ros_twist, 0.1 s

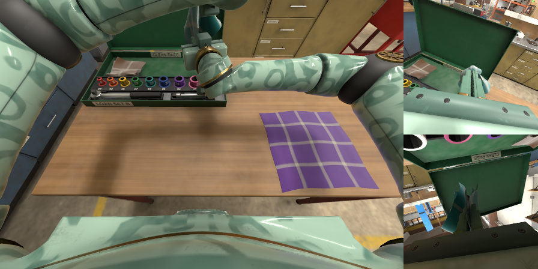R 640 17 166, 96 25 -11, -25 97 -1, 5. L 629 11 273, 90 24 -38, 26 -97 0, 4. Base. Head 0 60. Camera 187 0 383, 50 0 -87, 0 -100 0

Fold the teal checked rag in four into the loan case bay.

right_twist: {linear: {x: 0.000, y: 0.000, z: 0.000}, angular: {x: 0.00, y: 0.00, z: 0.00}}
right_gripper: {position: 0.006}
left_twist: {linear: {x: 0.000, y: 0.000, z: 0.000}, angular: {x: 0.00, y: 0.00, z: 0.00}}
left_gripper: {position: 0.000}
cmd_vel: {linear: {x: 0.000, y: 0.000}, angular: {z: 0.00}}
head: {pan: 0.00, tilt: 0.00}
